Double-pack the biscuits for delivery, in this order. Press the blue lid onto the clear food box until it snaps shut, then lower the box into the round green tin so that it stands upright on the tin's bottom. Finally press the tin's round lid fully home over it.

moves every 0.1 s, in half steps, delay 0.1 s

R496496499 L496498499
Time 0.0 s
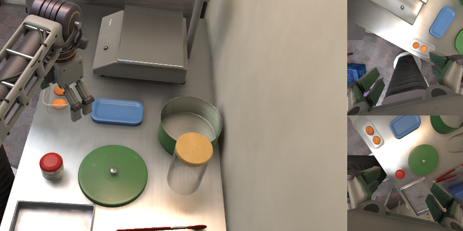C551 R460669390500600500571500429112e424632298 L423665473500600501571500430112e340619529

R502500509500504500500 L491498506
R510506524500510500500 L481498517
R517514540500516500500 L470498529498500500500
R521518551500520500500 L463498536
R523518551500520500500 L463496536
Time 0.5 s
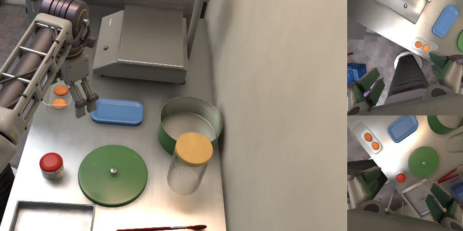C551 R463672396500600500564500423112e430632302 L418665477500600500571500430112e336620532

R516512536500514500500 L471496523
R508506520502508498500 L481496513
R506502513502506498500 L484496507
R504502513500506498500 L484496509
R505504517500506498500 L486498511
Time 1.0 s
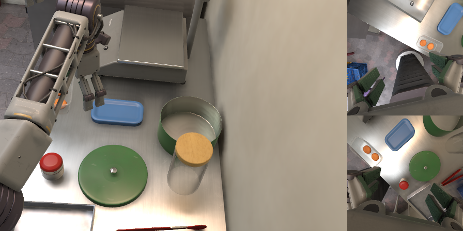C551 R468675405500600500555500416112e443638309 L412665482500600500571500430112e329621536

R504504519500506500500e536538523 L485498513
R507504518500508500500e538546526 L485498513
R508504514500508500500e525528517 L486498511
R506504513500506500500e512500511 L486496510
R505508517500508498500 L481496515
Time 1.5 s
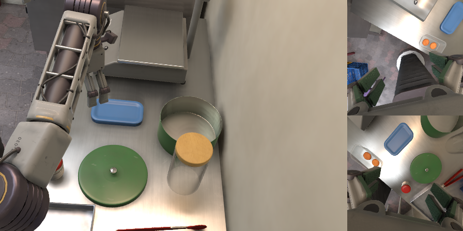C551 R470677409500600500549500413112e451646314 L410665486500600500571500430112e325622538

R509514526500512498500 L473496521e476502510
R514516535500516500500 L468498527e469500510
R517520538500516500500 L468498528
R519526540502516498500 L470498529
R522536545502518498500 L470498529
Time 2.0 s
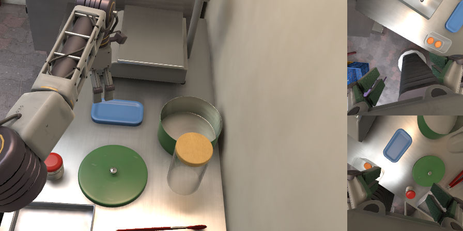C551 R475682418500600499538499407112e451631320 L403665492500600500571500430112e317623541

R525542548502522500500 L468498528
R525554552502524500500 L471498525
R524566554502524498500 L475496522
R523576549502524498500 L483496513
R522580543502522498500
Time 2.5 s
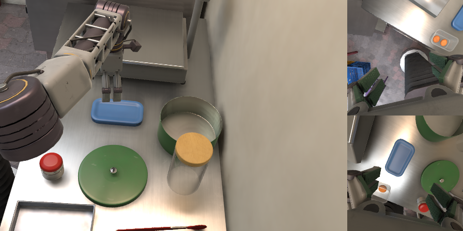C551 R482698432499600499517499402112e455618336 L396665499500600500571500430112e308626544

R519580536502520498500 L496498499
R515576529502516498500
R510562522502512498500
R507542516502510498500
R502522509
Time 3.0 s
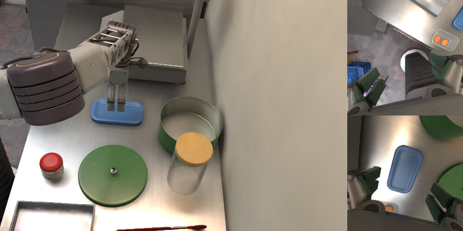C551 R487719441499600499502499400112e462618352 L396665499500600500571500430112e308626545

hold
hold
hold
hold
hold
R496494499 L496496501
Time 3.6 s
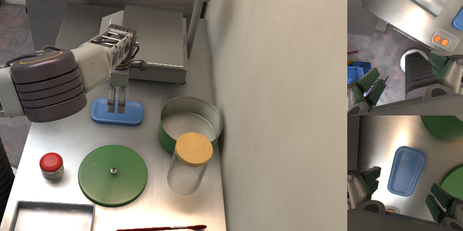C551 R487721442500600500501500400112e463618354 L396665499500600500571500430112e308626545

hold
L494496499
hold
hold
R498514500
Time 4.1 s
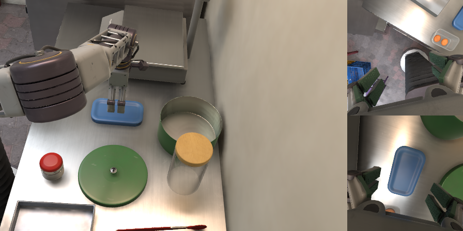C551 R487720442500600500501500400112e462618354 L395665499500600500571500430112e307626545

R500534500
R500552500
R500558500
R498550500
R496536499
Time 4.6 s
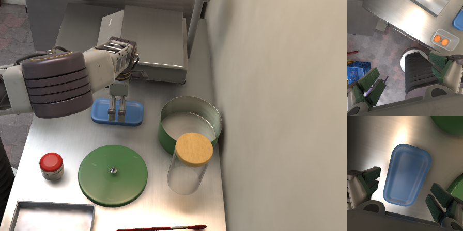C551 R488733442499600500501500400112e465621358 L396665499500600500571500430112e307626545

R496526497 L496496499
R496522497
R498512500
hold
hold
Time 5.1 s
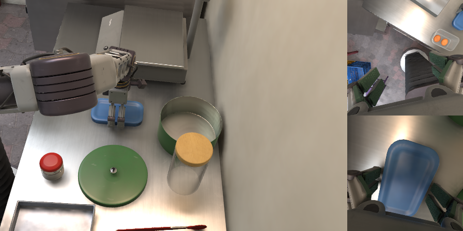C551 R487740442500600500501500400112e467624361 L396665499500600500571500430112e308626545

R496494499500500498473
hold
hold
hold
hold
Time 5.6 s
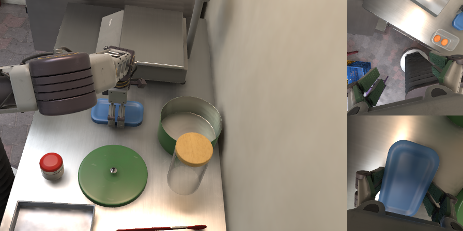C551 R487739442500600500501500400097e467624361 L395665499500600500571500430112e308626545

hold
R498478500
R498456500
R496432499
R496418499500498500500
R493428505500486500500
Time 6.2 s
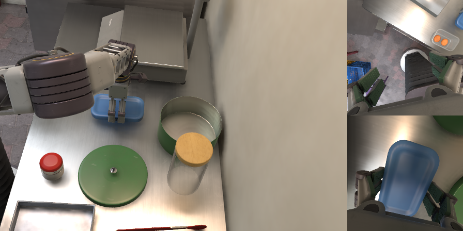C551 R487729442500600500501500400097e464620355 L396665499500600500571500430112e308626545

R486450508498474502500
R484472509498466502500
R486484511500464500500
R484490511500464500500
R482492509500466500500
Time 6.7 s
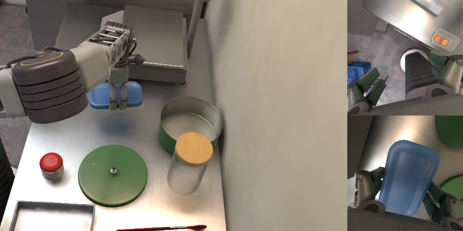C551 R485719444500600500525500403097e463619354 L396665499500600500571500430112e308626545

R482492507500466500500
R484490509500464500500
R484490509500464500500
R484492509502464500500
R484490511502466500500
